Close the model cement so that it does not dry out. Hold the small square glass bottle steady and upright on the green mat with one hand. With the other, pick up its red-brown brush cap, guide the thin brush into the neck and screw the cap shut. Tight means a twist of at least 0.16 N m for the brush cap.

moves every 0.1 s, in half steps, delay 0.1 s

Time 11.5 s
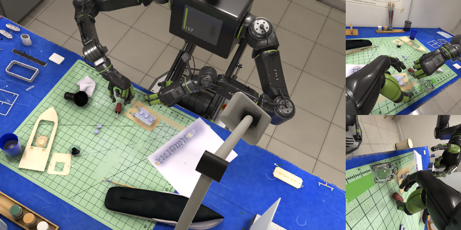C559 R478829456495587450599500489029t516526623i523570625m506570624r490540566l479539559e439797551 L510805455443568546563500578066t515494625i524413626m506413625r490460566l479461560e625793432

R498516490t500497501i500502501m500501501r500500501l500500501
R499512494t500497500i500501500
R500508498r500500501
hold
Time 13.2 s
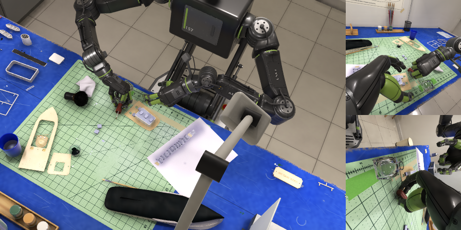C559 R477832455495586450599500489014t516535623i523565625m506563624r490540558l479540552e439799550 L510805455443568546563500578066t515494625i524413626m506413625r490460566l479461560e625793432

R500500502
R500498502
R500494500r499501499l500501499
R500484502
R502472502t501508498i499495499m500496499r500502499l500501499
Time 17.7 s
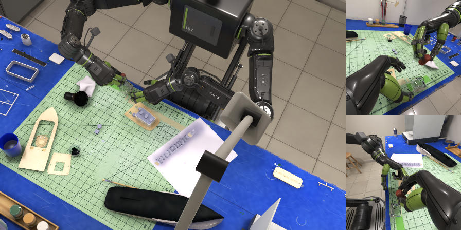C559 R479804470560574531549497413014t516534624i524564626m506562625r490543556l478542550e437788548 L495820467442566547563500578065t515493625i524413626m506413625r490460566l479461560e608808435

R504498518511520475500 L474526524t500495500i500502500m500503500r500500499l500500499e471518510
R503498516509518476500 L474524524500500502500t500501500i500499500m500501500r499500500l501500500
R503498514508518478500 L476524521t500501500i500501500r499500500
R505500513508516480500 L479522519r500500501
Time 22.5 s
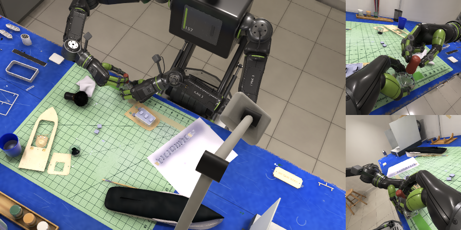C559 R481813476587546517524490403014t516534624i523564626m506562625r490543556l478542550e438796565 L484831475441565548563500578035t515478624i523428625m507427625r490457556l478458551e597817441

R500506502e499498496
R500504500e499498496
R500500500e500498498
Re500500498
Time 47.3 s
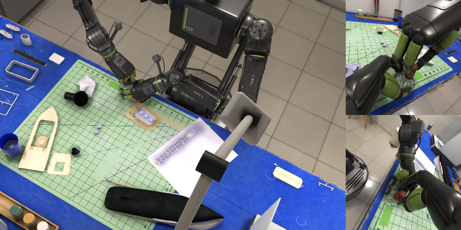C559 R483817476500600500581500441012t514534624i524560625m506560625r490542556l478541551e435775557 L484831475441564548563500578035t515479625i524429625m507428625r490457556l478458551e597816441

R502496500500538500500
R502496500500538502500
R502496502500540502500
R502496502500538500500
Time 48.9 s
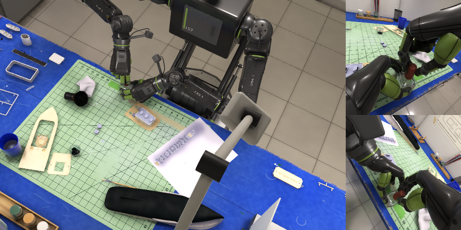C559 R483817476501600500499500400011t517533624i524561625m505558624r489543556l478541551e435771561 L484831475441565548563500578035t515479625i524429625m506428625r490457556l478458551e597816441

hold
Rt504529488i497484494m500487494
hold
Rt502516495i498491497m500493497
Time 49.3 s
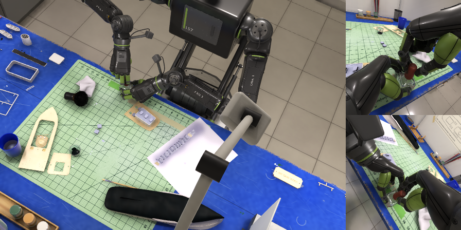C559 R483817476500600500499500400011t517533624i524561625m506558625r489543556l478541551e435771561 L484831475441565548563500578035t515479625i524429625m506428625r490457556l478458551e597817441

Rt500502500i500499500m500499500
Rt500498500i500502500m500502500
Rt500497500i500504500m500504500
Rt500493499i500508499m500509499r500499502l500499501
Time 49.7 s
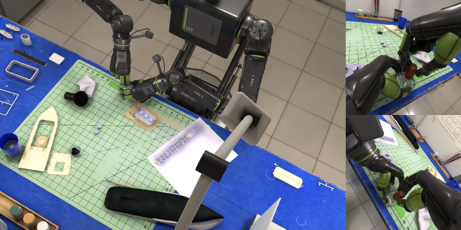C559 R483817476501600500499500400017t516530624i524563626m506561625r489543556l478541551e435771561 L484831475441565548563500578035t515479625i524429625m506428625r490457556l478458551e597817441

Rt499493500m500509500l500499503
Rt499496500i500503500r500498506l501498506
Rr500499504
R502498502500496502500m501500500l501500502
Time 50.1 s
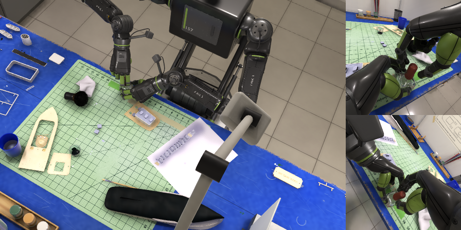C559 R483817476501600500499500400030t516524624i524569625m506569625r490541561l478539556e435771561 L484831475441565548563500578035t515479625i524429625m506428625r490457556l478458551e597817441

R502498500500484502500r500500502l500500502
R502498500500466500500
R502498502500444500500r500500502l501499502
R502498500500426500500r500500502l501500502
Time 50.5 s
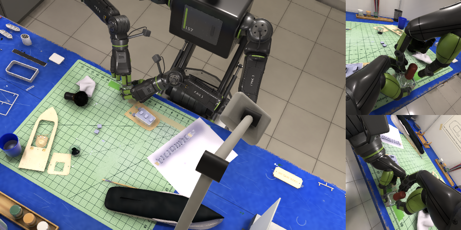C559 R483817476500600500523500403030t516524624i524569625m507569625r490541564l478539558e435772563 L484831475441565548563500578035t515479625i524429625m506428625r490457556l478458551e597817441

R502496500500418500500
R502496500500414500500r500500502
R502496502500412500500
R502498502500410500500e503506446
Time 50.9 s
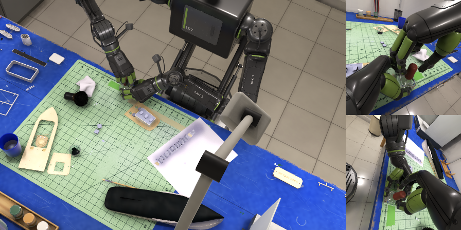C559 R483817476500600501575501434030t516524624i524569625m507569625r490541566l479539560e435774559 L484831475441565548563500578035t515479625i524429625m506428625r490457556l478458551e597817441

R502498502500408500500
R502498502500408500500
R504500499500410500500e512506422
R504500499500412500500
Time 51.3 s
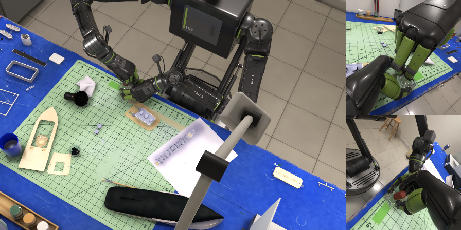C559 R483817476500600500600500495030t516524624i524569625m507569625r490541566l479539560e437776544 L484831475441565548563500578035t515479625i524429625m506428625r490457556l478458551e597816441

R502498500500414500500
R502498502500426500500e519498437
R502498502500448502500
R500496502500470502500
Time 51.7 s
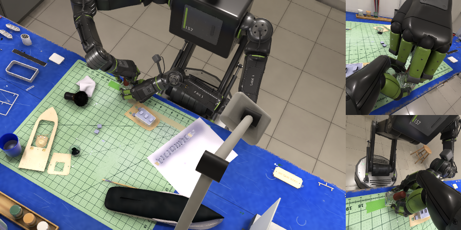C559 R483817476500600500589499547030t516524624i524569625m507569625r490541566l479539560e441776531 L484831475441565548563500578035t515479625i524429625m506428625r490457556l478458551e597816441

R500494500
R500494498498496500500
hold
hold
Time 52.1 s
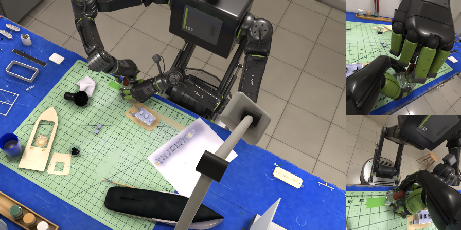C559 R482816476501600500585500552030t516524624i524569625m507569625r490541566l479539560e442776530 L484831475441565548563500578035t515479625i524429625m506428625r490457556l478458551e597816441

hold
Rt499505500i499495500m500496500
hold
Ri500495500m500496500
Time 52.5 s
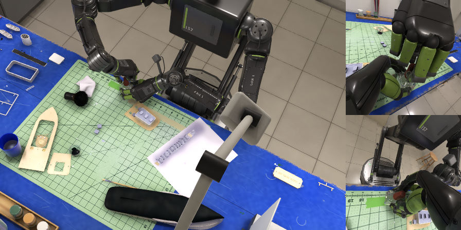C559 R482816476500600500585500552023t515528624i523565625m507566625r490541566l479539560e442776529 L484831475441565548563500578035t515479625i524429625m506428625r490457556l478458551e597816441

Rt500504500i500495500m500496500
Rt500504500i500495500m500496500
Rt500504500i500499500m500496500
Rt500502500m500501500
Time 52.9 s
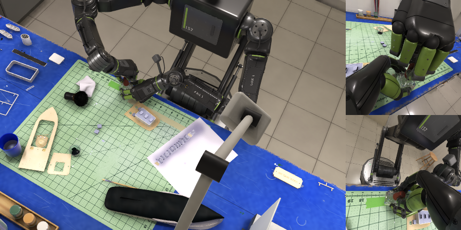C559 R483816476500600500585500552016t515531624i524562626m507562625r490541566l479539560e442776530 L484831475441565548563500578035t515479625i524429625m506428625r490457556l478458551e597816441

Rt501509497i499493498m499496498r500500499l500500499
Rt502518493i498488496m499491496r500500497l500500497
Rt502520493i498487496m499489496l501500497
R502498502500502500500t502520493i498487496r500500497
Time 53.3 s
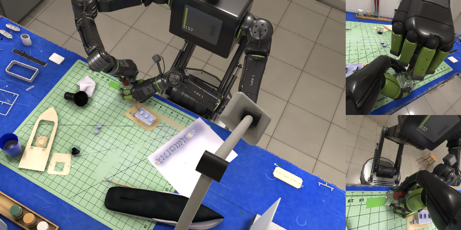C559 R483817476500600500585500552012t515534624i524561626m506561625r490541564l479539557e442776530 L484831475441565548563500578035t515479625i524429625m506428625r490457556l478458551e597816441

R502498502500506502500r500500497l501501498
R502498500500512502500l500500498
R500500500500520500500r500500497l500500498
R500500500500528500500l500500498
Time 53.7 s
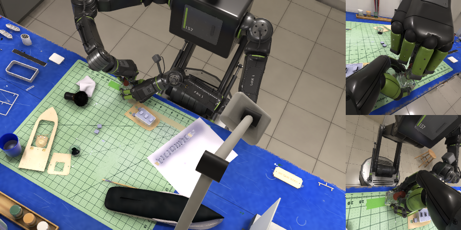C559 R483817476500600500590500544012t514533624i524560626m506561625r490540560l479539555e441776531 L484831475441565548563500578035t515479625i524429625m506428625r490457556l478458551e597816441

R500500500500534500500t504523491i497487495m500489495r500501497l500501498
R502500500500536500500t505526489i497485494m500488494l500501498
R502500502500538500500t505528488i497484494m500487494r500501498l500501498e487496533 Lt500476493i499512497
R502500502498538500500r500501498
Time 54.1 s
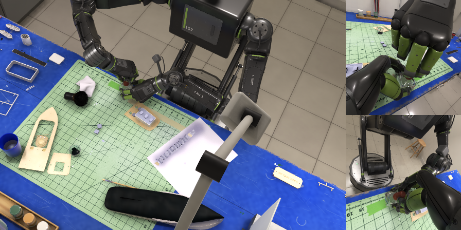C559 R483817476500600500598500520011t514534624i525559625m507561625r490541558l478541552e439776538 L484831475441565548563500578035t515479624i524429625m506428625r490457556l478458551e597816441

R502500502500538500500l500501499
R502500502500538500500r500501499
R502500502500538500500 Lt501475493i499513497
R502500502500538500500
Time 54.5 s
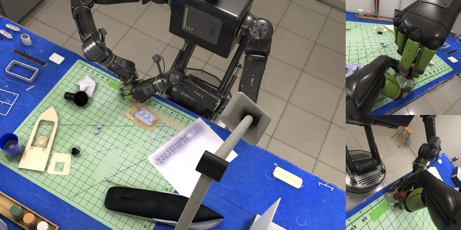C559 R483817476500600500600500492011t513534624i525558625m507561625r490542556l478542551e437776545 L484831475441565548563500578035t514479624i524429625m506428625r490457556l478458551e597816441

R502500502500538500500
R502500500500538502500t507528488
R502500500500538502500e497492533
R502500502500538500500
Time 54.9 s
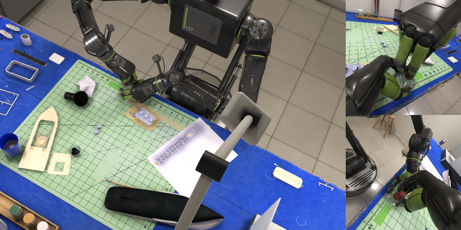C559 R483817476500600500593500464011t514534624i525558625m507561625r490542556l478542551e436775552 L484831475441565548563500578035t514479624i524429625m506427625r490457556l478458551e597816441

R502502502500534500500
R502502502500528500500
R502502502500518500500t508528487i495485493m498486493
R502502502500510502500
